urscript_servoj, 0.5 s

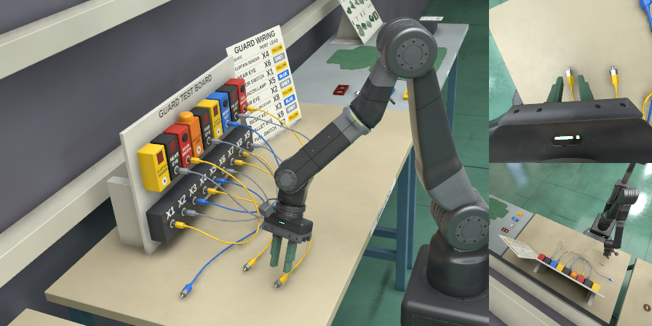R joints -26 25 104 26 39 -68, 438 188 53, 10 36 -93, 96 -27 0, 28. Torso joints 380. Base. Camera -36 1201 914, 42 -78 -46, -90 -42 -10
servoj([-0.4521, 0.4427, 1.8177, 0.4601, 0.6761, -1.1803])
rq_move(189)
set_torso([0.380])
set_base([0.000, 0.000, 0.0000])

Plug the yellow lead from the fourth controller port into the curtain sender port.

servoj([-0.4491, 0.4477, 1.8190, 0.4654, 0.6706, -1.1871])
set_base([0.000, 0.000, -0.0001])
